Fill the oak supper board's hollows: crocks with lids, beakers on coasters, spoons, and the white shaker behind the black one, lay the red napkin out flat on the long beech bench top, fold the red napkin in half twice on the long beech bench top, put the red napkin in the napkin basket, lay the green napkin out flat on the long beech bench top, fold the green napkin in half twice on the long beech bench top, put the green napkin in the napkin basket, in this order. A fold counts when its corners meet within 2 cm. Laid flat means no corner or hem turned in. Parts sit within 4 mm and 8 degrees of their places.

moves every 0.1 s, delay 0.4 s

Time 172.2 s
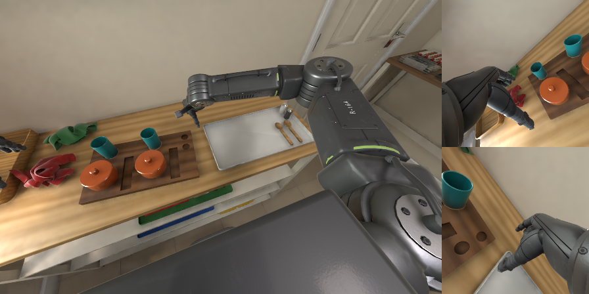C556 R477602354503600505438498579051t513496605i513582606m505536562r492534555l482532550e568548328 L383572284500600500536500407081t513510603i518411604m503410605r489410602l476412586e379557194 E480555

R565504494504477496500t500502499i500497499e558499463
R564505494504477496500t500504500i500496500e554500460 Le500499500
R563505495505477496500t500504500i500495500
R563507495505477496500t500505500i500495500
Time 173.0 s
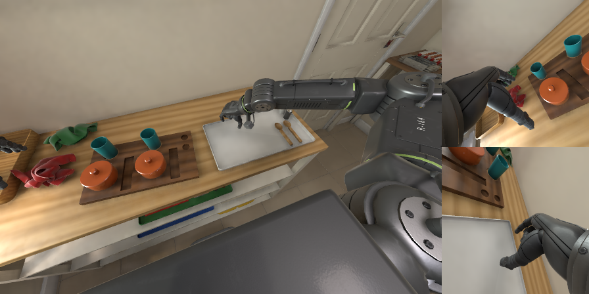C556 R515606351506598519408498539038t513504605i513573605m505537563r492534556l482532550e605548307 L382573284500600500536500407081t513510603i518411604m503410605r489410602l476412586e379558194 E480555

R562516499509478500500t500504500i500496500
R562517500509478500500t500504500
R562517499510478500500t500504500i500496500e514506469
R562517498510478500500t500504500e511506472
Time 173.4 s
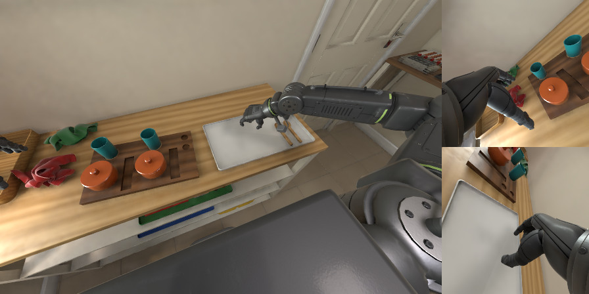C556 R535609351503596527401499516031t513509605i513567605m505537563r492534556l482532550e616550293 L382573284500600500536500407081t513510603i518411604m503410605r489410602l476412586e379558194 E480555

R561517497510478501500t500504500i500496500e509506477
R560517497509478501500t499504500
R555518498508481501500t499504500i499497500
R545519499506486500500i500496499m500500499r500500499l500500499
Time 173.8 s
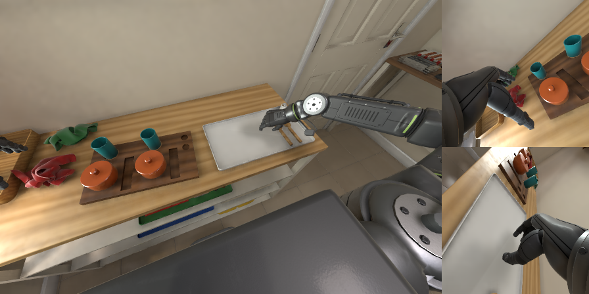C556 R554614352496593536400498492024t513513605i513563605m505537563r492534556l482532550e621551283 L382573285500600500536500407081t513510603i518411604m503410605r489410602l476412586e379558194 E480555

R533520500504491500500t501508498i501491498m500500498r500500498l500500498
R521519500t500501500i500499500m501500500r500500499l501500500
R513514500501498499500t500505499i500496500m500500499l501500500
R506508500t499498501i499504501m500500501r500500501l500500501
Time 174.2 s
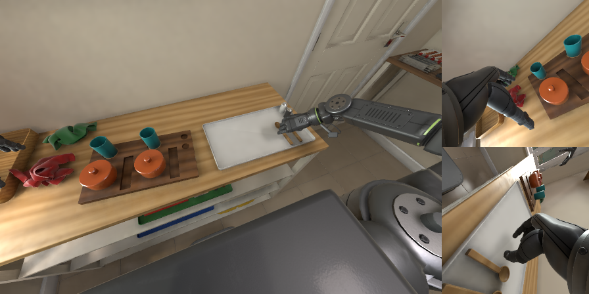C556 R572619352485589542404498470018t512518605i513560605m505536563r492534556l482532550e623551279 L382572285500600500536500407081t513510603i518411604m503410605r489410602l476412586e378556194 E480555

Rt500498501
hold
R500500499t500499500
hold
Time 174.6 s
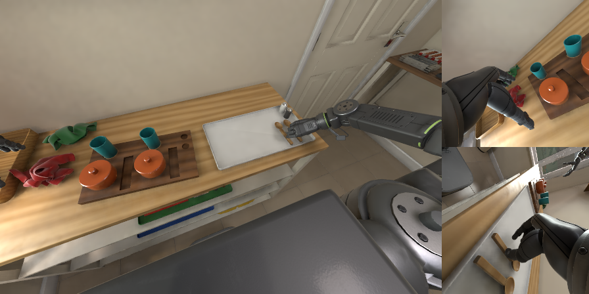C556 R579625352483588544406499465011t513522604i513555605m505536561r492534555l483532550e622551280 L382572285500600500536500407081t513510603i518411604m503410605r489410602l476412586e378556194 E480555

hold
hold
hold
R499499499
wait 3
R499500499
R499502499
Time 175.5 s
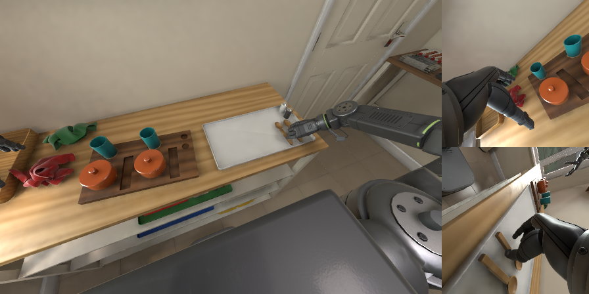C556 R579625352484588544406500465015t512520604i513559605m505536562r492534555l482532550e622551280 L382572285500600500536500407081t513510603i518411604m503410605r489410602l476412586e378556194 E480555

R498504499
R498506499
R498506499
R499507500
R500507500
R500508499
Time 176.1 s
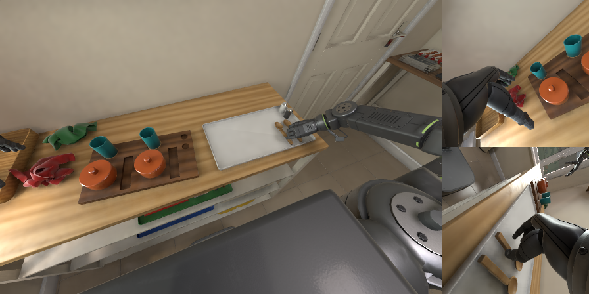C556 R578626352484588544406500465015t512520604i513559605m505536562r492534555l482532550e622551281 L382572285500600500536500407081t513510603i518411604m503410605r489410602l476412586e378556194 E480555

R500508499
R500506499
R500504499
hold
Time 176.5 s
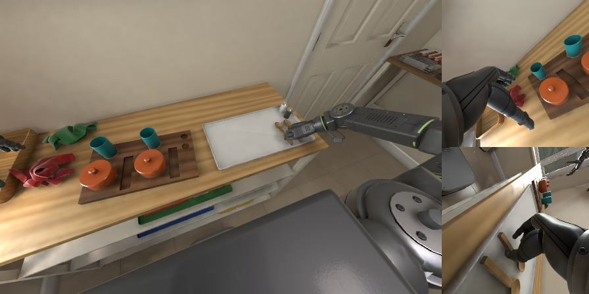C556 R578628352484588544406500465015t512520604i513559605m505536562r492534555l482532550e621552282 L382572285500600500536500407081t513510603i518411604m503410605r489410602l476412586e378556194 E480555

hold
hold
Rt501505500i500496500 Le500495498
hold
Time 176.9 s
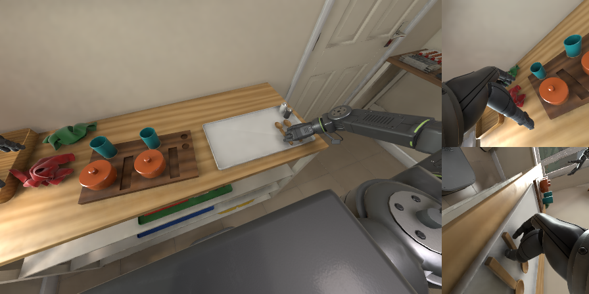C556 R578630352484588544406500465015t512520604i513559605m505536562r492534555l482532550e621552283 L382572285500600500536500407081t513510603i518411604m503410605r489410602l476412586e378556194 E480555

Rt501505500i501495500
Rt501505500i501495500
Ri501495500
Rt500505500i500494500
Rt500505500i501493500
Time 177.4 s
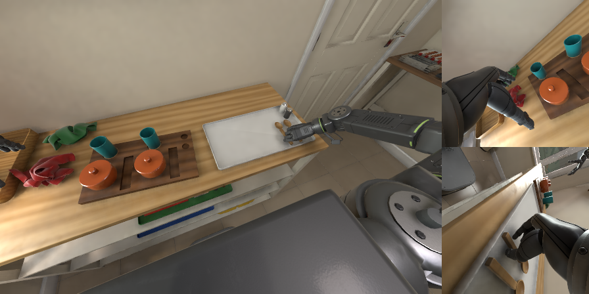C556 R578630352484588544406500465011t512523605i512556605m505536562r492534555l482532550e621552283 L382572285500600500536500407081t513510603i518411604m503410605r489410602l476412586e379555194 E480555

Rt500505500i501493500
Rt500505500i501491499
R501501500t500504498i501492497
R501500500t501510496i502487495m500500498r500500498l500501498
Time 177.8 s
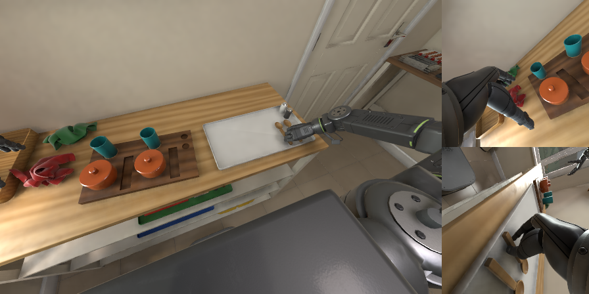C556 R578630352483588544406500465004t512528605i513553606m505536562r492534555l482532550e621552283 L382572285500600500536500407081t513510603i518411604m503410605r489410602l476412586e379555194 E480555

R501499500t502515494i503483493m500500497l501500498
Rt502516494r500500497l501500498
R500498500t502514495i503486495m500500497l501500498
Rt501509497i501491497r500500498
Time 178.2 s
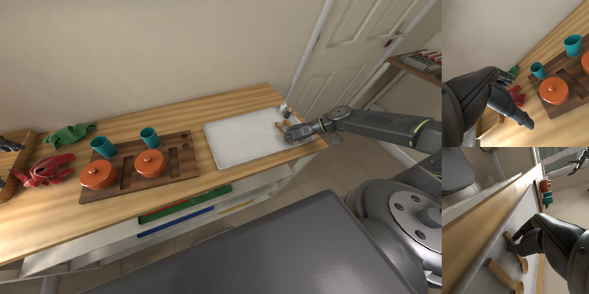C556 R578630352483588544406500465001t512529605i513550606m505536562r492534555l482533550e621552283 L382572285500600500536500407081t513510603i518411604m503410605r489410602l476412586e379555194 E480555

Rt501507498i501492497m500500497r500500498l500500498
R500498499r500500498l500500498
R500496499m500500497r500500498
R500494499i501492498r500501498l500501499
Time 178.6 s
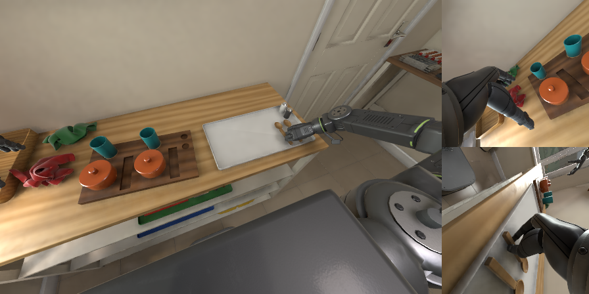C556 R578630352484588544406500465000t512530604i514549606m505537558r492534552l483533547e621552283 L382572285500600500536500407081t513510603i518411604m503410605r489410602l476412586e378555193 E480555

R500492499
R500490499
R500490499
R500490499
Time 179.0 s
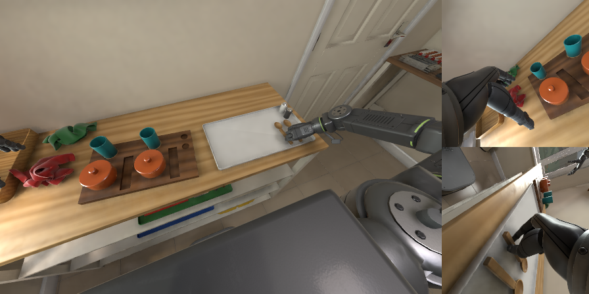C556 R578629352484588544406500465001t512529604i513550606m505537555r492534550l482533545e621552283 L382572285500600500536500407081t513510603i518411604m503410605r489410602l476412586e378555193 E480555

R500492499
hold
hold
hold
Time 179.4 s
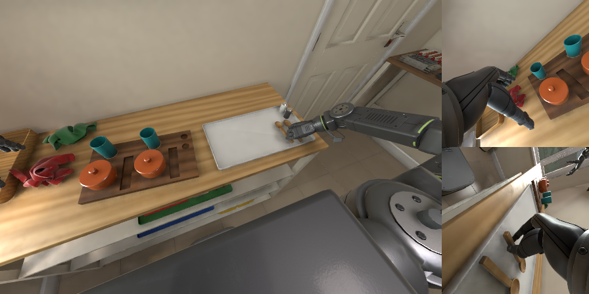C556 R578627352484588544406500465001t512529604i513550606m506537555r492535549l482534545e622551281 L382572285500600500536500407081t513510603i518411604m503410605r489410602l476412586e378555193 E480555

hold
R499495497
R497491496
R493484493
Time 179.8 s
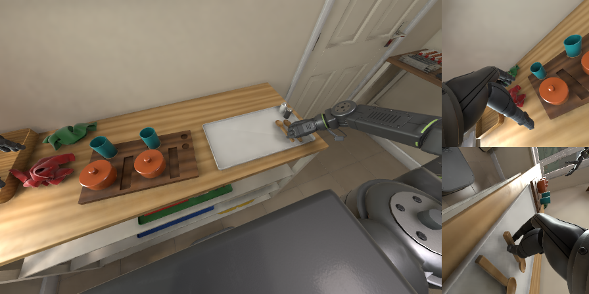C556 R578625352484588544406500465001t512529604i513550606m506537555r492535549l482534545e622551281 L382572285500600500536500407081t513510603i518411604m503410605r489410602l476412586e378555193 E480555

R488478490
R480473486
R472472482
R463476480
R457482479
